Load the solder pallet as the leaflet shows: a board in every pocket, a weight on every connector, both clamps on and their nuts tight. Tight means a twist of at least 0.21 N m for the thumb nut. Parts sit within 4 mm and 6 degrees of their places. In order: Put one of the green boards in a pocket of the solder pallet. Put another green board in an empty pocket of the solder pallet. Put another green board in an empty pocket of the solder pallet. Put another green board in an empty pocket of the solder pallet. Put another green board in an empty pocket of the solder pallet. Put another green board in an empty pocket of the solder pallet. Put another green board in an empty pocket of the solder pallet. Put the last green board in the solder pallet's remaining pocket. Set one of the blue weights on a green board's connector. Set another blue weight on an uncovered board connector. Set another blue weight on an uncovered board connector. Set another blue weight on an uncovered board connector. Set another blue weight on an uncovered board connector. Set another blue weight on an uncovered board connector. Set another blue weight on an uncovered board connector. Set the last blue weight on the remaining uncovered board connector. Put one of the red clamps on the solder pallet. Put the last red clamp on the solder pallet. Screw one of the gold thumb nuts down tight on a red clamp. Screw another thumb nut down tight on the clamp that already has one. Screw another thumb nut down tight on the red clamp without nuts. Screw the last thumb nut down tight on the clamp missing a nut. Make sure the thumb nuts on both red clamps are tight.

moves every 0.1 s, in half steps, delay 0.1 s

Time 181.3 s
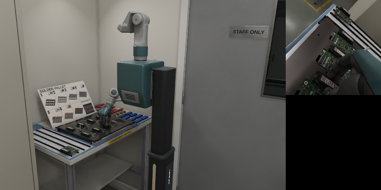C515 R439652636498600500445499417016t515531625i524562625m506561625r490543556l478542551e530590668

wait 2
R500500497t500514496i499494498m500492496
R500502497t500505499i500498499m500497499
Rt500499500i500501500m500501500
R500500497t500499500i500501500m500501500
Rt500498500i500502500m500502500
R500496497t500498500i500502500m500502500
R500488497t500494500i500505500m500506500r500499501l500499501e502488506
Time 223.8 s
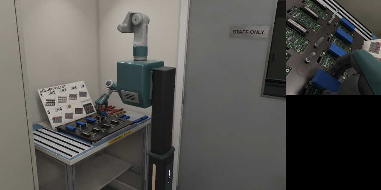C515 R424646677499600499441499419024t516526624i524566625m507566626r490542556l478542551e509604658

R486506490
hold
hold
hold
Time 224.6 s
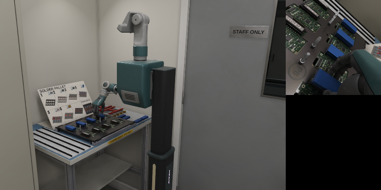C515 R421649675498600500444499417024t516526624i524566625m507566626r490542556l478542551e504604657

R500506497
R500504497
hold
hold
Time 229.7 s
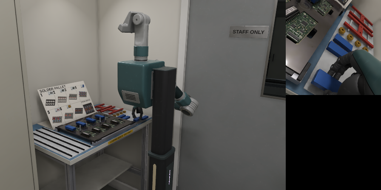C515 R493655678498600498418499557024t515527624i523566625m506567625r490540561l479540555e577611613

R449462448
R435476433r500501498l500501498
R428486426
R424492424
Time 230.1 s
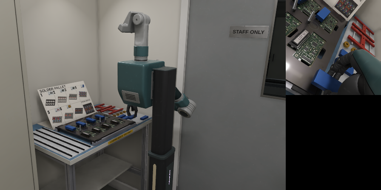C515 R482648667499600499418500557024t515527624i523566625m506567625r491540558l479540553e573614613

R424492424500498500500m499492497r499501499l500501499
R426494423500492500500e447538494
R426494423500480500500e448530503
R426494423498460501500r500501499l500501499
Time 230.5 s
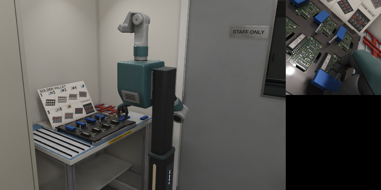C515 R465646650499600499415500553024t515527624i523566625m506566625r490541557l478541552e562622612

R427494424498440501500
R428494426498432501500
R428494426498430501500
R429494423500430503500e429502555
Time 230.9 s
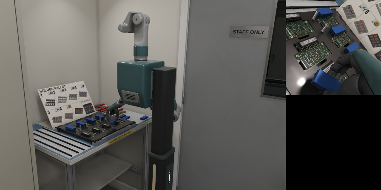C515 R449645634499600499401500513024t515527624i523566625m506566625r490542556l478542551e552624621

R429494423500430503500e417506546
R429494423498430501500e405504543
R427494424498428501500e397500534
R427494424498428501500
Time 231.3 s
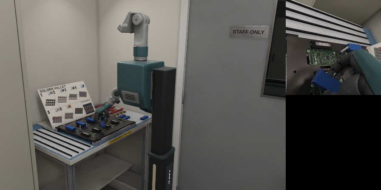C515 R434644618500600499408499461024t515527624i523566625m506566625r490542556l478542551e534625632

R429496423498432501500
R432502428498440501500
R439510435498450501500
R459516453498468501500
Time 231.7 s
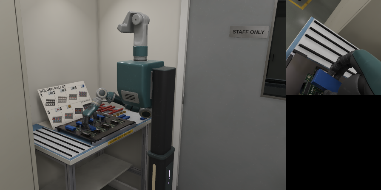C515 R418644602500600499436499423024t515527624i523566625m506566625r490542556l478542551e510624635

R480518475498486501500
R493512490
hold
R500500497
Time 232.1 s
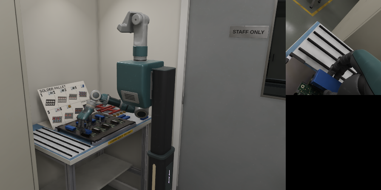C515 R414647598500600499445499417024t515527624i523566625m506566625r490542556l478542551e502624633

hold
R500500497
R500506497
R502514499500502503500
R502514499
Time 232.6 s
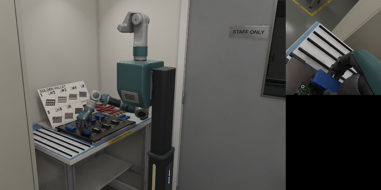C515 R414647598500600499445499417024t515527624i523566625m506566625r490542556l478542551e502624633

R500512497
R500508497
R500504497
hold
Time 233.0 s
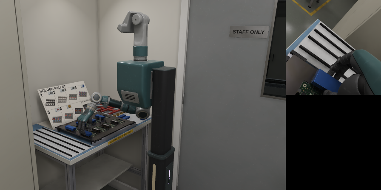C515 R414650598498600498444498417024t515527624i523566625m506566625r490542556l478542551e504625632

R500500497
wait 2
R500500497t501512497i500494498m500495498r500501500
R500502497t500504499i500498499m500498499
Rt500499500i500501500m500501500r500499500
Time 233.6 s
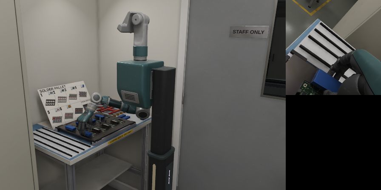C515 R414651598498600498444498417025t515527624i523566625m506566625r490542556l478542551e504625632

Rt500499500m500501500r500499500
R500498497t500498500i500502500m500502500
R500494497t500498500i500503500m500502500
R500486497t500494500i500506500m500505500r500500501l500499501
